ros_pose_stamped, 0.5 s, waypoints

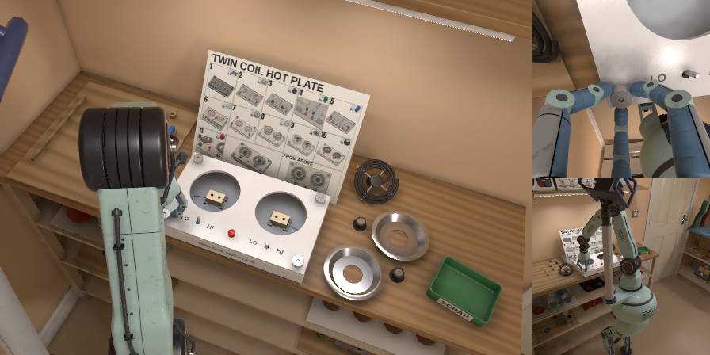R 315 177 75, 0 0 -100, -64 -77 -1, 28, tips 0 -22 147, 19 11 147, -20 11 147. Base. Camera -177 -218 1030, 57 17 -80, 35 -94 5
pose: {position: {x: 0.3146, y: 0.1772, z: 0.0747}, orientation: {x: -0.941, y: 0.338, z: -0.001, w: 0.003}}
gripper: {position: 0.0280}
thumb: {thumb_x: 0.0000, thumb_y: -0.0216, thumb_z: 0.1468}
index: {index_x: 0.0188, index_y: 0.0107, index_z: 0.1474}
middle: {middle_x: -0.0198, middle_y: 0.0113, middle_z: 0.1468}
base: {forward: 0.0000, left: 0.0000, turn_left: 0.000}

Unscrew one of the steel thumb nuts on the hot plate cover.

pose: {position: {x: 0.3144, y: 0.1774, z: 0.0744}, orientation: {x: -0.998, y: -0.061, z: -0.001, w: -0.001}}
gripper: {position: 0.0069}
thumb: {thumb_x: 0.0000, thumb_y: -0.0046, thumb_z: 0.1398}
index: {index_x: -0.0030, index_y: -0.0019, index_z: 0.1357}
middle: {middle_x: 0.0009, middle_y: 0.0005, middle_z: 0.1365}
